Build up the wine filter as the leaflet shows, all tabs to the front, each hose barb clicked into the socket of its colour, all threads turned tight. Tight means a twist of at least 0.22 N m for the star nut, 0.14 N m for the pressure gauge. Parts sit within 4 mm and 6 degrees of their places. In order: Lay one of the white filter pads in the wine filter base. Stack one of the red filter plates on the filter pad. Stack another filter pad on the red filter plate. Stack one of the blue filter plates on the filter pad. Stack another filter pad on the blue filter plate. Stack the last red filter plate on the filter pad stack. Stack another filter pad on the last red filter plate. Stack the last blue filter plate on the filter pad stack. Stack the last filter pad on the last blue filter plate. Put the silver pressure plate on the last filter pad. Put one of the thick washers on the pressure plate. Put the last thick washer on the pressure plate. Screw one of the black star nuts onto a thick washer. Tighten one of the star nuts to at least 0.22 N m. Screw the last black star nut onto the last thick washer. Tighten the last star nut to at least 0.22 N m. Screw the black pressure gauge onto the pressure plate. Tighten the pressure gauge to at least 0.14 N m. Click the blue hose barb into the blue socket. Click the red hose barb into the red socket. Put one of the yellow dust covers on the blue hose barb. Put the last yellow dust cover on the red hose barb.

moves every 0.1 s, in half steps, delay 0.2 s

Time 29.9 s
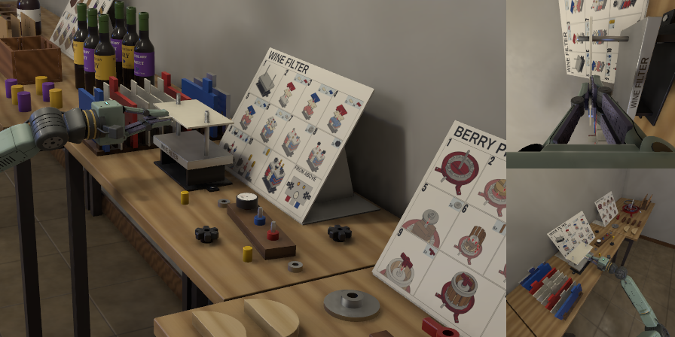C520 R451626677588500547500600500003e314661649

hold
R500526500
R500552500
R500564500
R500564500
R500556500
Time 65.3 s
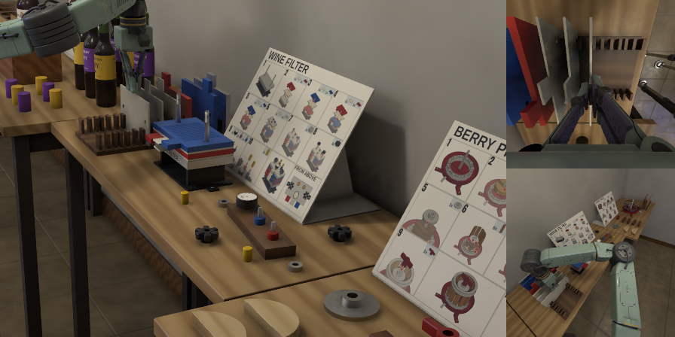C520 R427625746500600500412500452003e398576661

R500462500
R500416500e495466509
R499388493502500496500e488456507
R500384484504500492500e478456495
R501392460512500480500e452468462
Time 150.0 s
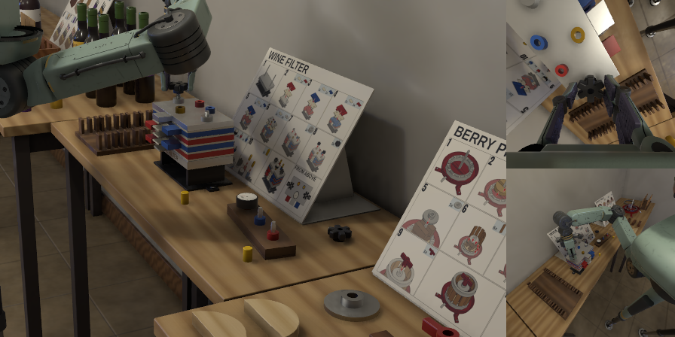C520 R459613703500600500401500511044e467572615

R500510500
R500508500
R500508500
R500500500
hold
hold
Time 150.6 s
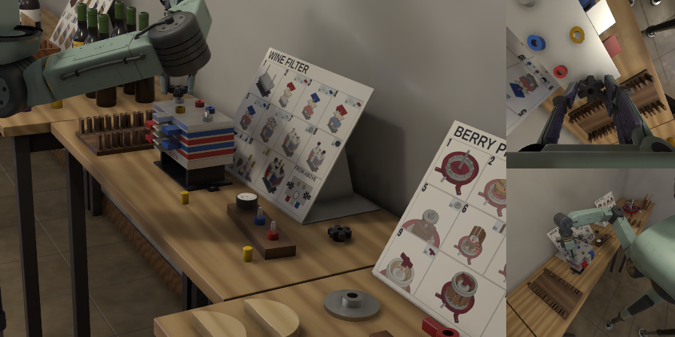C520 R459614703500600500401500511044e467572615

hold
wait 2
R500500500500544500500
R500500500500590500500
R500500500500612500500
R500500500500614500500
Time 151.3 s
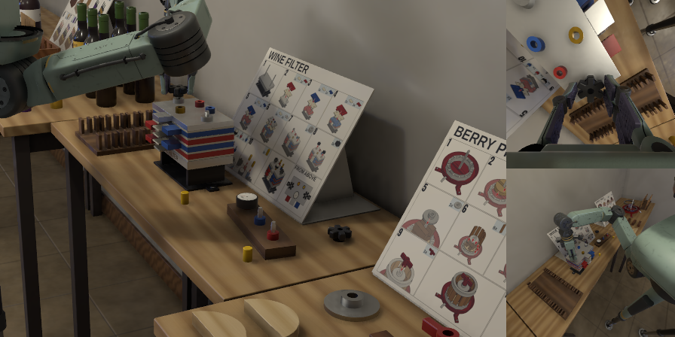C520 R459614703500600500405500531044e466569614

R500500500500614500500e490480498
R500500500500616500500e500500500
R501500502500614500500e501502502
R501500502500614500500e500500500
R501500502500616500500e499496498
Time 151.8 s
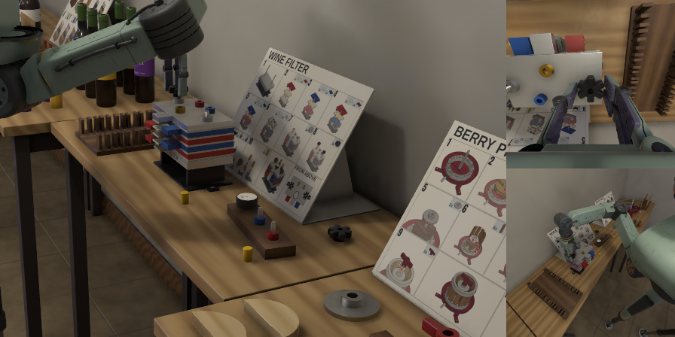C520 R459614703500600500476500597044e464564614

R500500500500614500500e503506500
R500500500500616500500e499496498
R500500500500616500500e501502502
R500500500500616500500e500498500
R502500499500614500500e503506500
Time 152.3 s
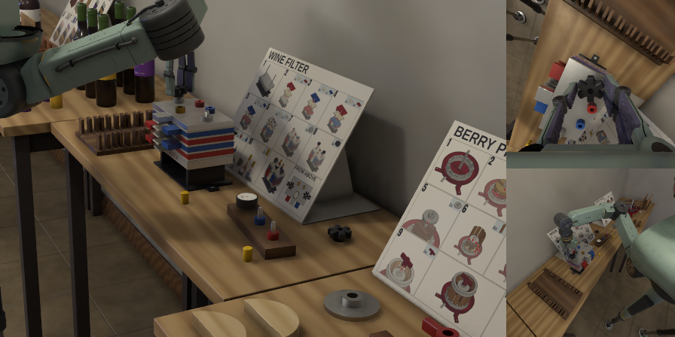C520 R459614703500600500570500571044e464564614

R502500499500614500500e497496500
R502500499500616500500e499500498
R500500500500616500500e501504502
R500500500500614500500e500500500
R500500500500614500500e500500500
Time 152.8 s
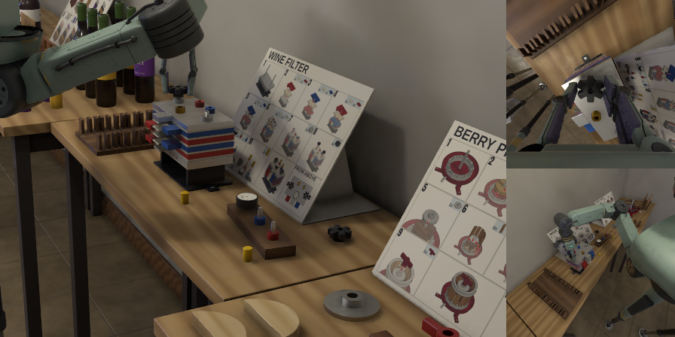C520 R459614703500600500597500478044e464564614

R500500500500614500500e499496498
R500500500500614500500e503506500
R499500498500614500500e499498498
R500500500500616500500e500502500
R499500498500616500500e499498498
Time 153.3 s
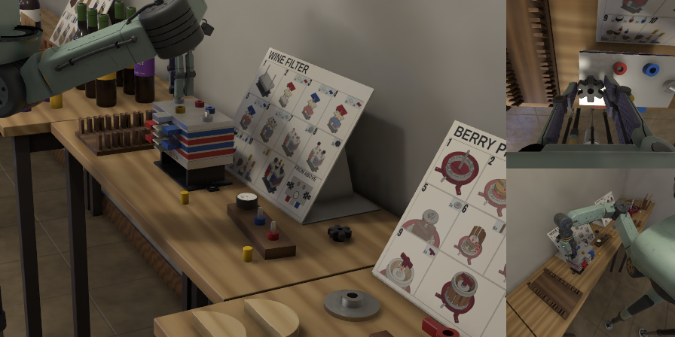C520 R459614703500600500532500405044e464564613

R500500500500616500500e503504500
R500500500500614500500e494488500
R500500500500614500500e497494500
R500500500500608500500e495490497
R500500500500568500500
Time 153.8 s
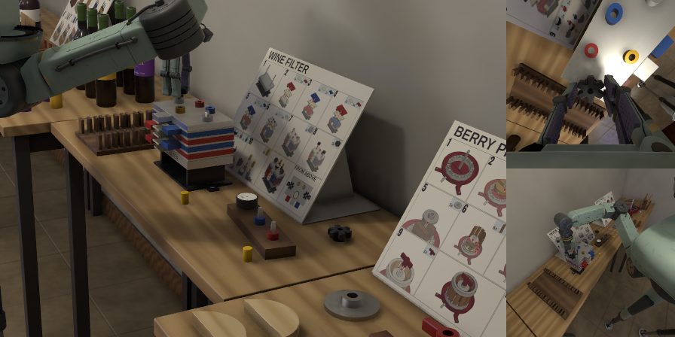C520 R459614703500600500435500424044e463563613

R500500500500530500500
hold
hold
R500500500500500500510
R500500500500500500509
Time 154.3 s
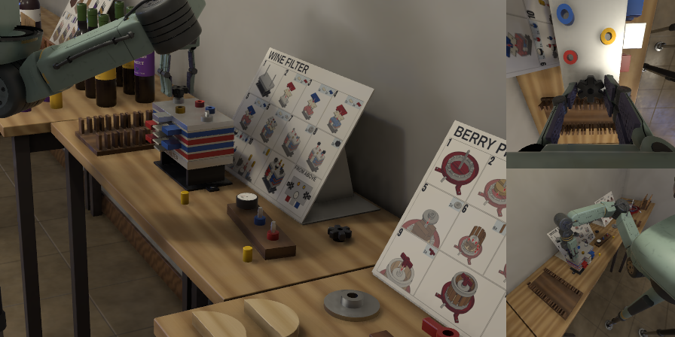C520 R459614703500600500410500456044e463562613

hold
hold
R500500500500492500500
R500500500500456500500
R498500501500414500500
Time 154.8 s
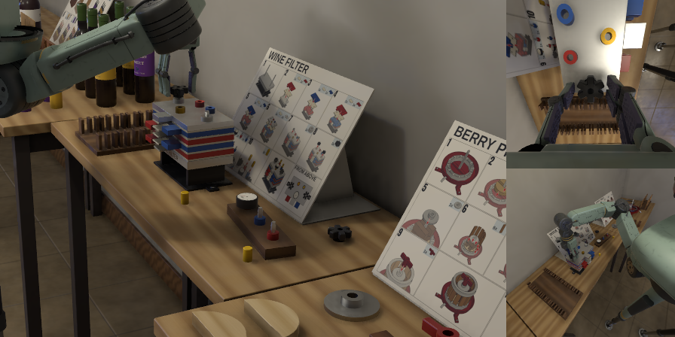C520 R459614703500600500410500456054e463562613

R498502501500392500500e523550509
R500502500500388500500
R500500500500388500500
R500500500500388500500e505514503
R500500500500388500500e501502502
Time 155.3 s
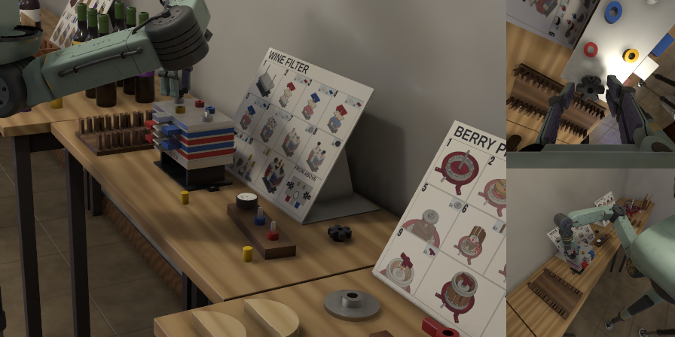C520 R459614703500600500470500405053e467572615

R500500500500388500500e497492500
R500500500500388500500e500500500
R500500500500386500500e499496498
R500500500500386500500e500500500
R500500500502386499500e497496497
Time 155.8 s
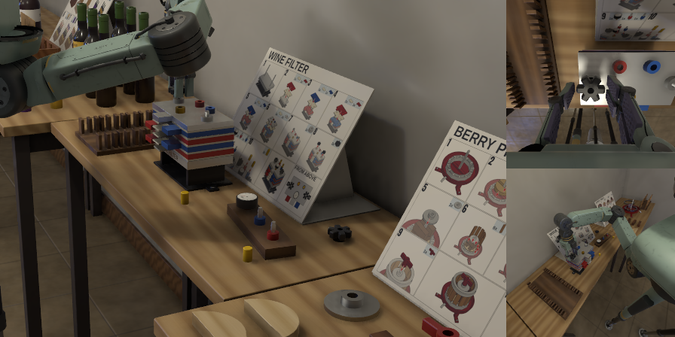C520 R459614703500600500564500423053e467572615

R500500500502386499500
R500500500500386500500e500500500
R500500500500388500500
R500500500500388500500e497492500
R500500500500388500500e500498500
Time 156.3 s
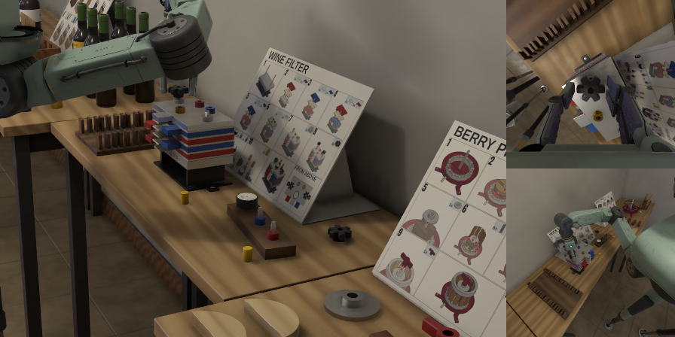C520 R459614703500600500599500513053e468573615

R500500500499388498500e496488498
R500500500500386500500e501504502
R500500500500386500500e497494497
R500500500500388500500e501502502
R500500500500388500500e499494498
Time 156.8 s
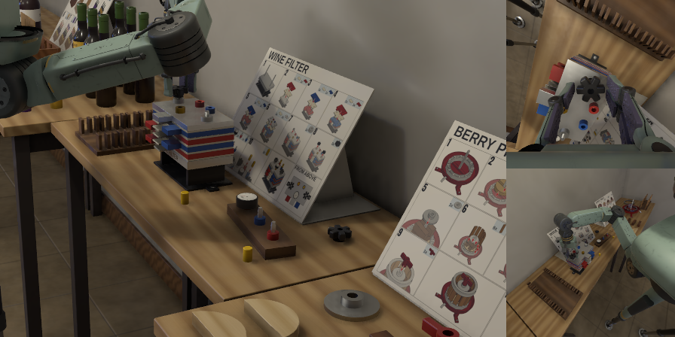C520 R459614703500600500542500591053e467573615

R500500500500388500500e503506503
R502500499500386500500e500502500
R500500500500386500500e501506502
R500500500500392500500e500500500
R500500500500430500500
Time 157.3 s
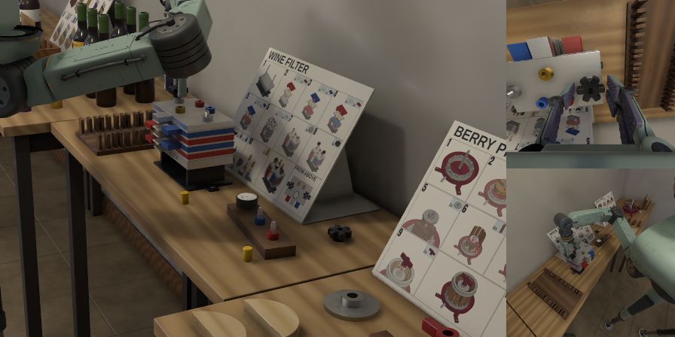C520 R459614703500600500446500584053e468573615

R500500500500474500500
hold
R500500500500500500487
hold
hold
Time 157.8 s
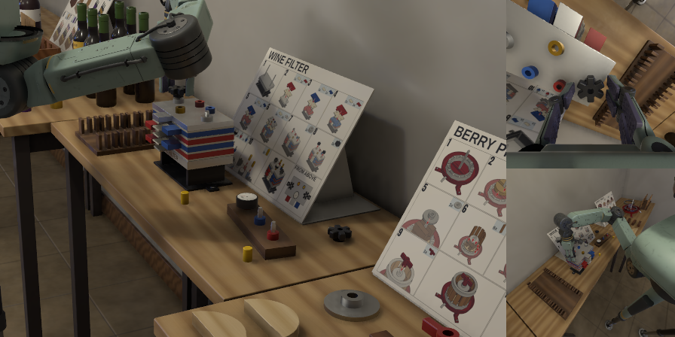C520 R459614703500600500417500556053e468574615

hold
hold
hold
R500500500500508500495
R500500500500546500500
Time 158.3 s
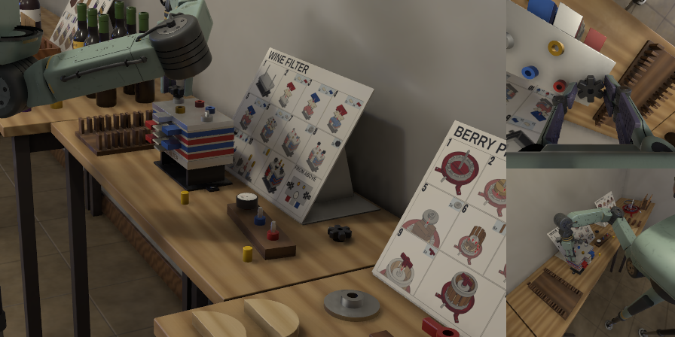C520 R459614703500600500417500556045e468574615

R500500500500586500500e484460490
R500500500500608500500
R500500500500614500500
R500500500500614500500e492482496
R500500500499614498500e497492500
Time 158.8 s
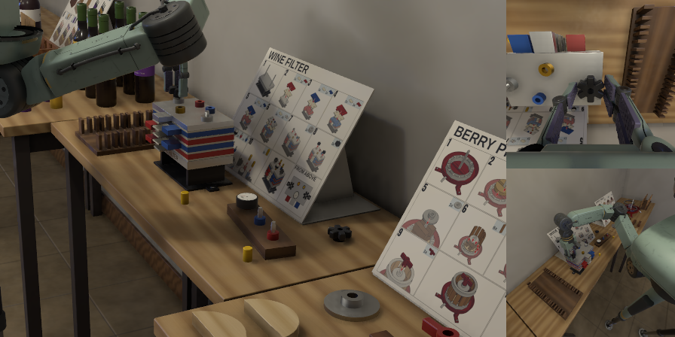C520 R459614703500600500474500596045e464565613

R500500500500614500500e501502502
R500500500500616500500e501504502
R500500500500614500500e501502502
R500500500500614500500e500500500
R500500500500614500500e498496501
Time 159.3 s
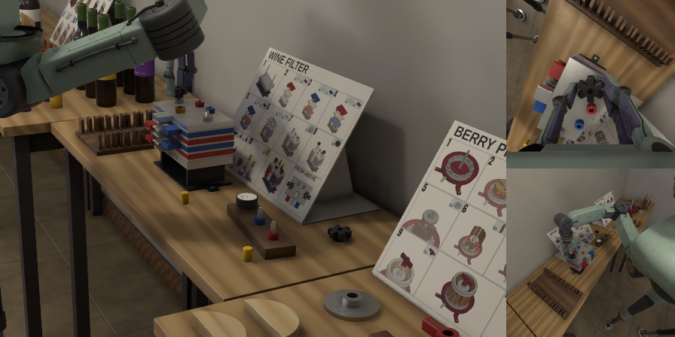C520 R459614703500600500568500573045e464565613

R500500500500614500500e503506500
R500500500500614500500e498496501
R500500500500614500500e500500500
R499500498500616500500e496492498
R499500498500614500500e500500500
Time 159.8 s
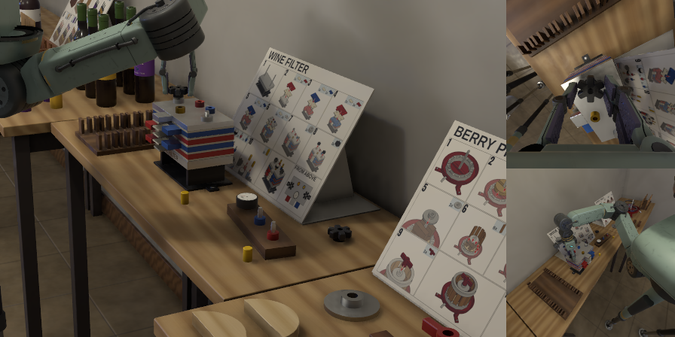C520 R459615703500600500598500480045e464564613

R499500498500614500500e500500500
R499500498501616502500e503508500
R499500498500614500500e499496498
R499500498500614500500e499498498
R499500498501614502500e502506499
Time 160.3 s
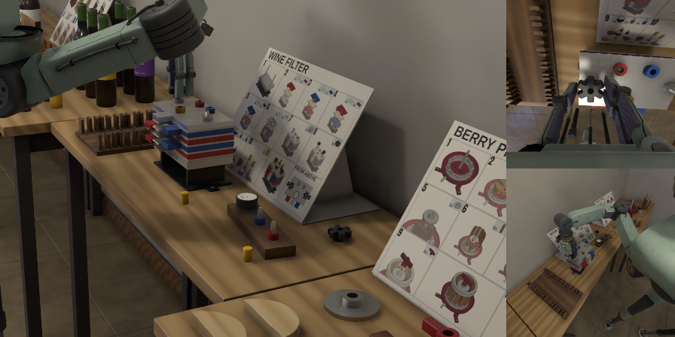C520 R459615703500600500535500406045e464564614

R500500500501616502500e500502500
R500500500500616500500e500500500
R500500500500614500500e499496498
R500500500500616500500
R498500501500608500500
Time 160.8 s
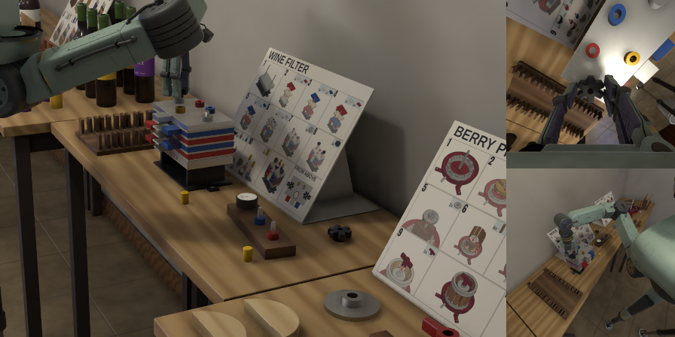C520 R459615703500600500438500421045e464564613

R500500500500568500500e486474496
R500500500500528500500
hold
hold
R500500500500500500510
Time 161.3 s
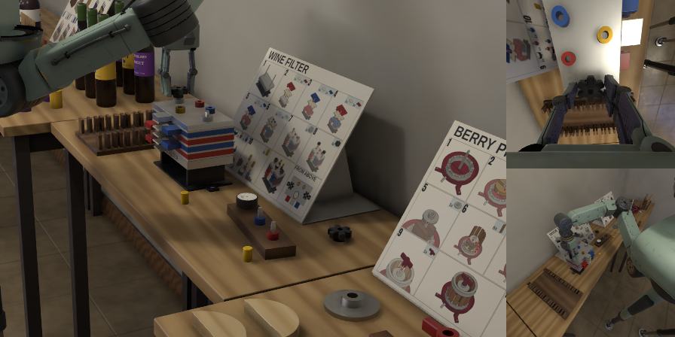C520 R459615703500600500407500462045e461558613

R500500500500500500509
hold
hold
R500500500500492500500
R500500500500454500500
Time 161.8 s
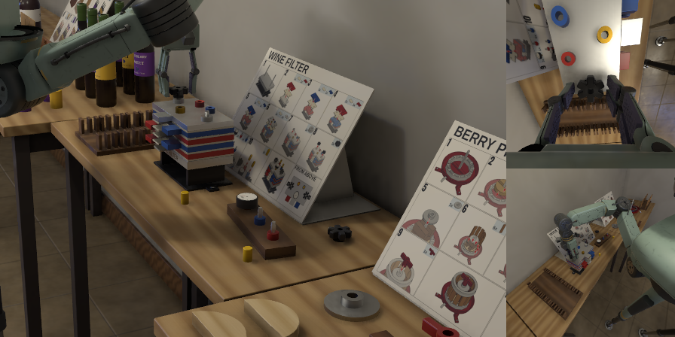C520 R459615703500600500407500462054e461558613

R500500500500414500500
R500500500500392500500
R498500501500388500500e524552506
R498502501500386500500
R500502500500386500500
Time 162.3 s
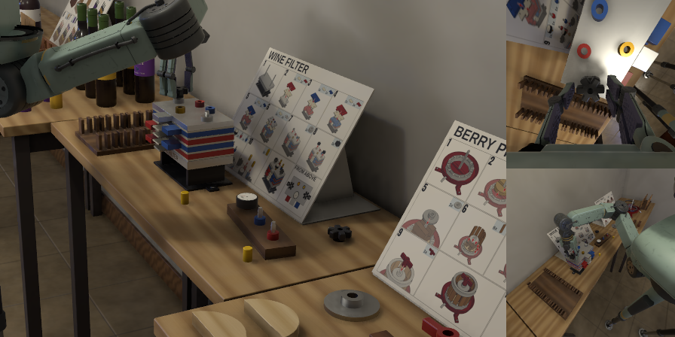C520 R459614703500600500454500411054e465567614

R500500500500386500500e507518502
R500500500500386500500
R500500500500386500500e499496498
R500500500500386500500e500500500
R500500500500388500500e496488498
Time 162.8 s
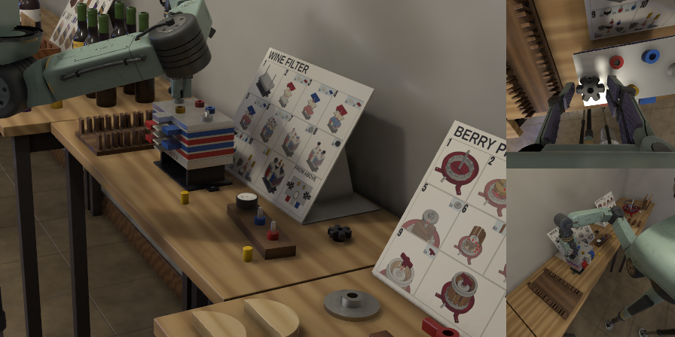C520 R459615703500600500550500414054e468573615

R500500500500388500500
R502500499500386500500e500500500
R500500500500386500500e500500500
R500500500500386500500e497492500
R500500500500386500500e500500500
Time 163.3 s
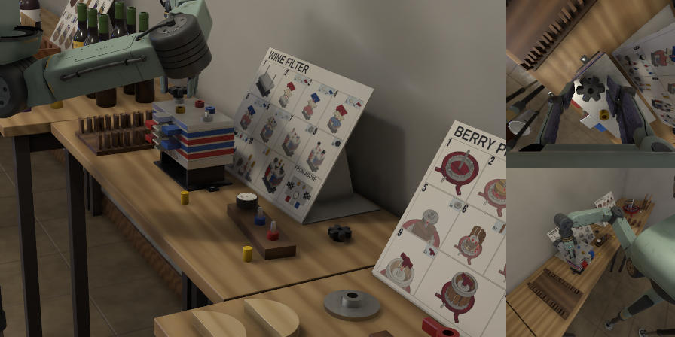C520 R459615703500600500600500496054e467573615

R500500500500386500500e499498498
R500500500500386500500e500500500
R500500500500388500500e499498498
R500500500500386500500e502502499
R500500500500388500500e499496498
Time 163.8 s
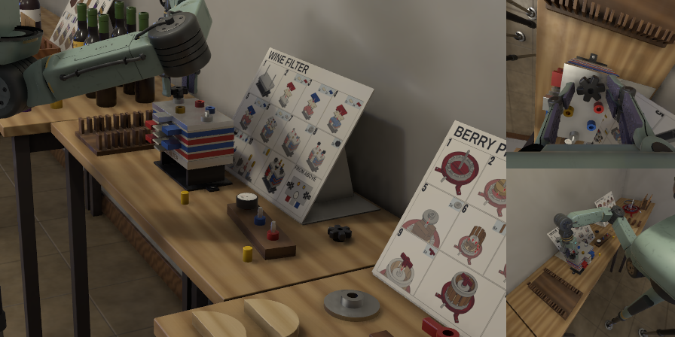C520 R459615703500600500556500583054e467572615

R500500500500386500500e500500500
R500500500500386500500e503508500
R500500500500386500500e501504502
R500500500500388500500e501502502
R500500500500396500500e497494497
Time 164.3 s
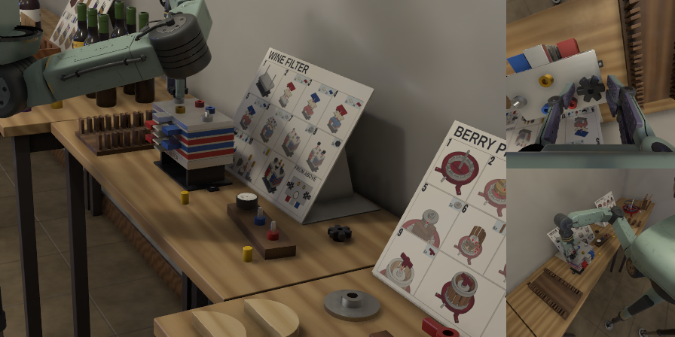C520 R459615703500600500460500592054e468573615

R500500500500434500500
R500500500500474500500
hold
R500500500500500500487
hold
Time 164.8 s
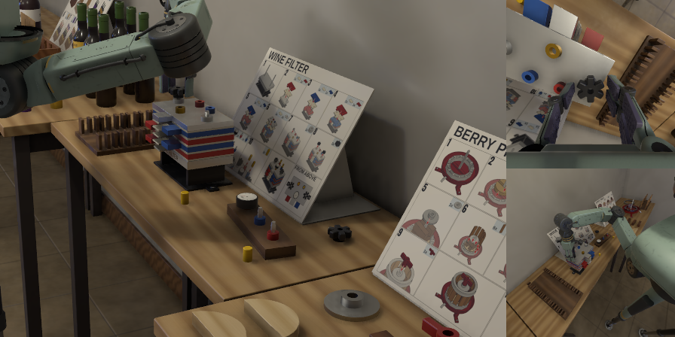C520 R459615703500600500421500561054e468573615

hold
hold
hold
hold
R500500500500508500495
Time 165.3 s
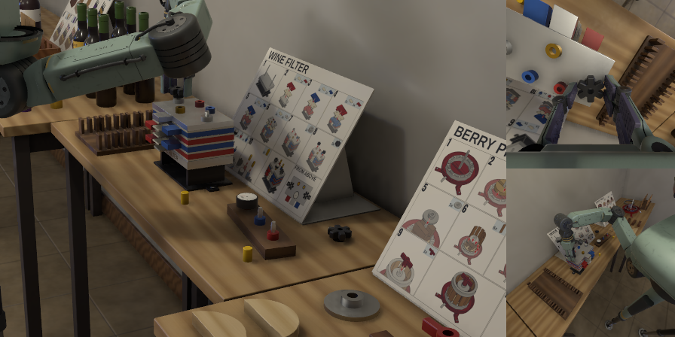C520 R459615703500600500421500561045e467573615

R500500500500544500500
R500500500500586500500e482458491
R500500500500608500500
R500500500500614500500e485466494
R500500500500616500500e493486498
R500500500500616500500e500498500
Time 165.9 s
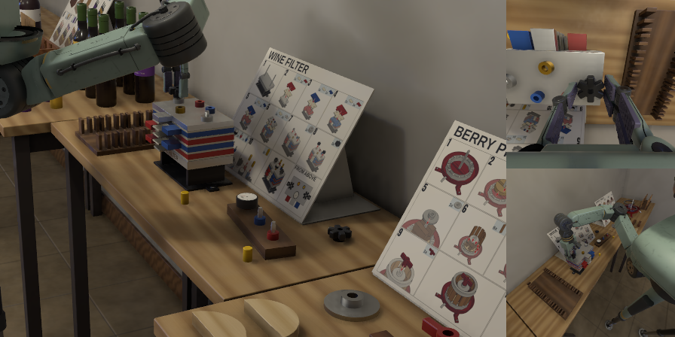C520 R459615703500600500468500595045e464565613

R500500500500614500500e500498500
R500500500500614500500e504508502
R500500500500614500500e498498501
R500500500500612500500e500502500
R500500500500614500500e496492498
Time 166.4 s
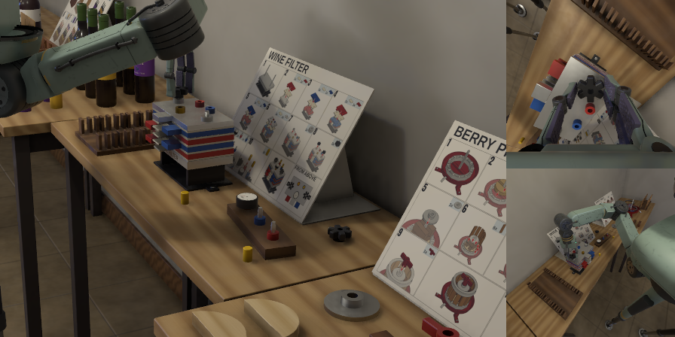C520 R459615703500600500564500577045e464565614

R502500499500614500500e502502499
R499500498500612500500e500500497
R499500498500614500500e503506500
R499500498500616500500e497496497
R499500498500612500500e499498498
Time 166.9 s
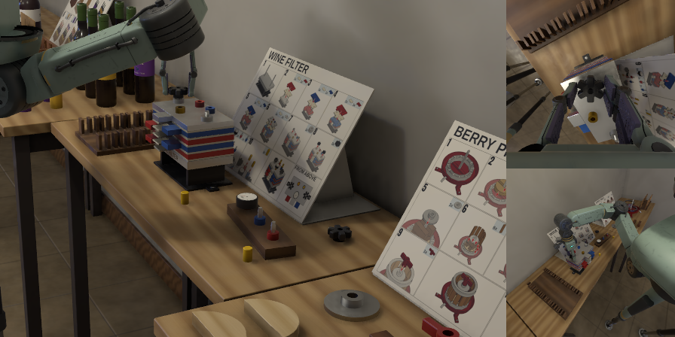C520 R459615703500600500599500486045e464565614

R499500498500614500500e497494497
R499500498500612500500e502502499
R499500498500614500500e503506500
R499500498500616500500e500502500
R499500498500616500500e499500498
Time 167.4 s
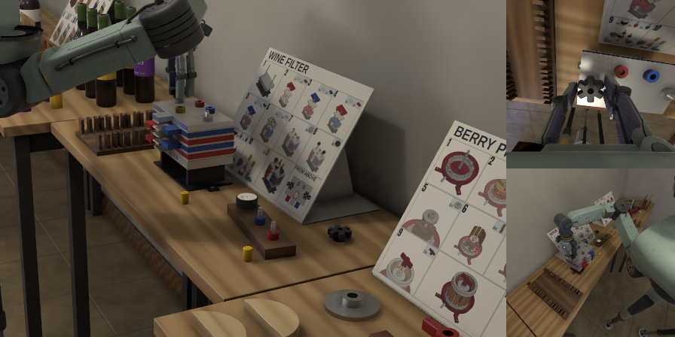C520 R459615703500600500542500409045e464564613

R499500498500614500500e499498498
R499500498500612500500e503506500
R499500498500614500500e499496498
R498500501500614500500
R498500501500606500500
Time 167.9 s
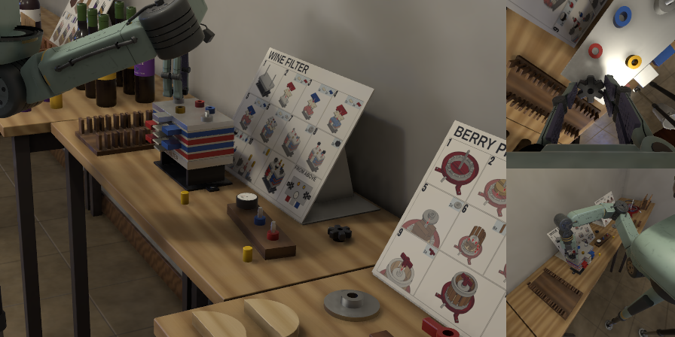C520 R459615703500600500445500417045e464564613

R500500500500566500500
R500500500500526500500
hold
hold
R500500500500500500510
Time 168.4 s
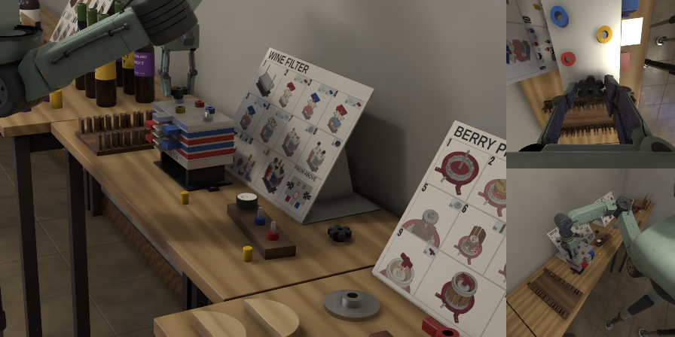C520 R459615703500600500407500463045e461558613

R500500500500500500509
hold
hold
R500500500500492500500
R500500500500456500500e513526500
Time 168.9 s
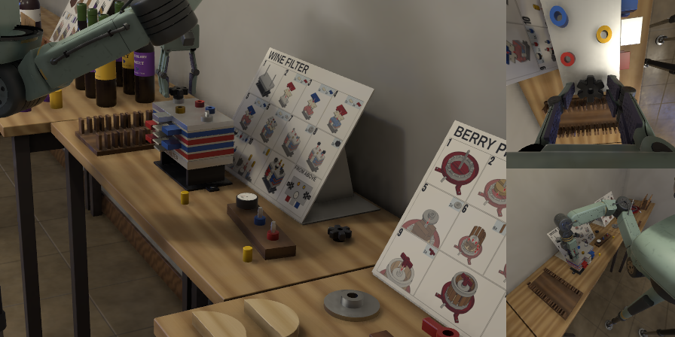C520 R459615703500600500407500463054e461558613

R500500500500414500500
R500502500500394500500
R500500500500386500500
R498500501500386500500e523552509
R498500501500388500500
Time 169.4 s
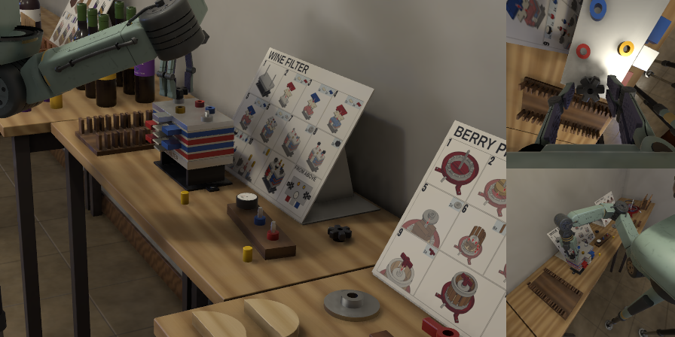C520 R459615703500600500453500412054e465567614

R500502500500386500500e508520504
R500500500500388500500
R500500500500388500500e500500500
R500502500500388500500e500502500
R502500499500388500500e497494497
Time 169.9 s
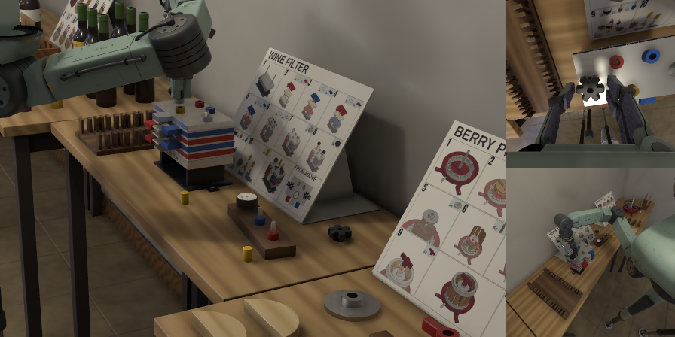C520 R459615703500600500549500413054e468573615

R500498500500388500500e500500500
R500500500500388500500e499496498
R500502500500388500500e500500500
R500500500500388500500e499496498
R500500500500386500500e500500500
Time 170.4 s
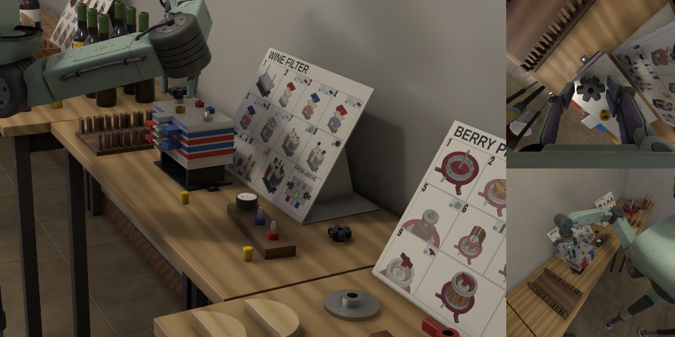C520 R459615703500600500600500495054e467573615

R500500500500388500500e503508500
R500500500500388500500e500500500
R500500500500390500500e500500500
R500500500500386500500e499496498
R500500500500386500500e500500500
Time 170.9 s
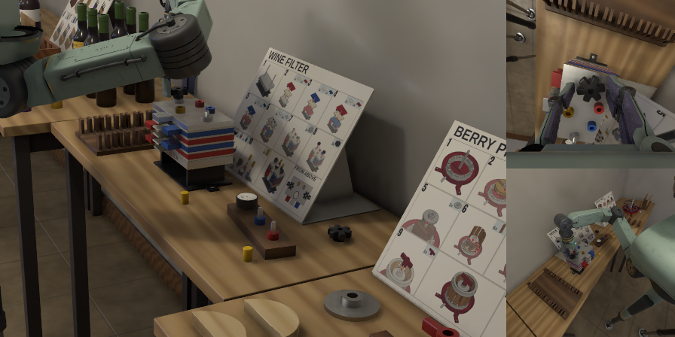C520 R459615703500600500558500581054e468573615

R500500500500388500500e499496498
R500500500500388500500e500502500
R500500500500386500500e499496498
R500500500500388500500
R500498500500394500500e499496498
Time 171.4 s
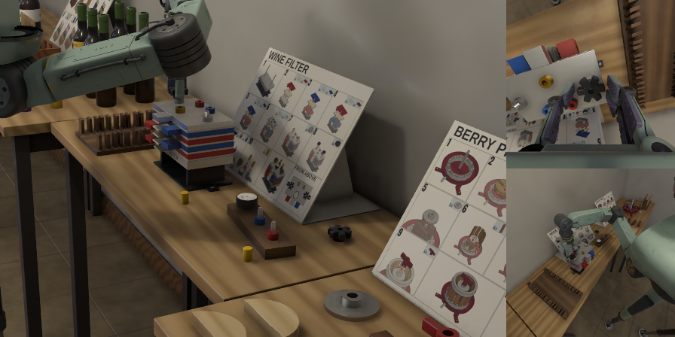C520 R459615703500600500462500593054e467573615

R500500500500430500500e495486497
R500500500500472500500
hold
R501500502500500500487
R500500500
